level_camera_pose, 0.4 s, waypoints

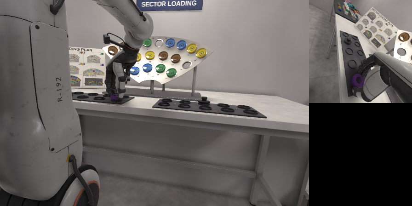R -160 120 728, 0 100 1, -62 -1 79, 47, tips 22 29 177, 34 97 178, 9 98 178, -14 57 94, -30 55 85. Base. Camera 1007, 1 21 98, 100 -5 0
R460530432500600501438499579047t500500500i500500500m500500500r500500500l500500500 B500500500

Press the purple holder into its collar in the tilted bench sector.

R460530432500600501439500579027t503541488i498483495m499481492r500500494l501501494
